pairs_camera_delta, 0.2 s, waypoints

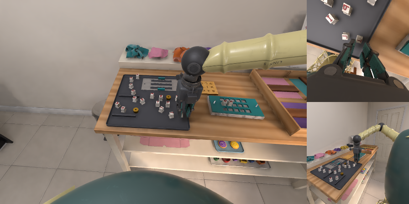R 129 36 576, 0 68 73, 100 -3 3, 24. Camera 1354, 0 -68 -73

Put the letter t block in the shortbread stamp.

position x=+0 y=+3 z=+3 rotation rx=+0.0 ry=-0.4 rz=+0.2
